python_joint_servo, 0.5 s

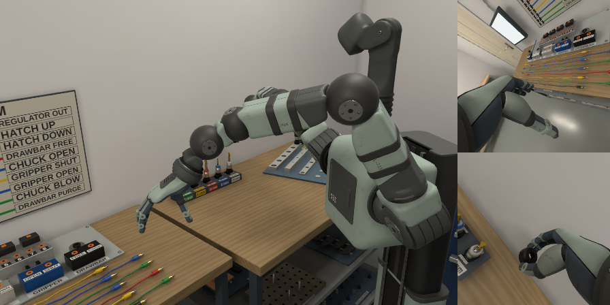R joints 145 62 -85 41 -52 -22 14, 257 -818 1026, -1 1 -100, 66 -75 -1, 29, tips 12 18 104, 20 59 105, 5 59 105, -8 35 49. L joints 153 1 31 91 31 -25 -1, 574 74 1153, -1 0 -100, -100 0 1, 81, tips 13 10 103, 18 -89 104, 3 -89 105, -11 -90 102. Torso joints 743. Base. Camera 558 818 1579, -16 -92 -35, -98 18 -3
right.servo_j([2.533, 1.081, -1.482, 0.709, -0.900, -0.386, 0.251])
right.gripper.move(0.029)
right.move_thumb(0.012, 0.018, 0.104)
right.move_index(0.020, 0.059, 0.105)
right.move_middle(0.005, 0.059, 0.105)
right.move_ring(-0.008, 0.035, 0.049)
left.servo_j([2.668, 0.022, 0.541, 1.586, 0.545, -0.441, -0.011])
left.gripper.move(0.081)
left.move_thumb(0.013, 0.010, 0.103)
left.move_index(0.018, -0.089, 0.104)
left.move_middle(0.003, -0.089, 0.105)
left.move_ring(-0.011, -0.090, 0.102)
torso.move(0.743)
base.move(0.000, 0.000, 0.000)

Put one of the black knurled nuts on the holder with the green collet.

right.servo_j([2.552, 1.114, -1.478, 0.667, -0.897, -0.411, 0.248])
right.gripper.move(0.012)
right.move_thumb(0.013, 0.036, 0.100)
right.move_index(0.019, 0.050, 0.104)
right.move_middle(0.005, 0.051, 0.103)
right.move_ring(-0.008, 0.036, 0.048)
left.servo_j([2.681, 0.012, 0.553, 1.595, 0.553, -0.442, 0.001])
base.move(0.033, 0.028, 0.161)
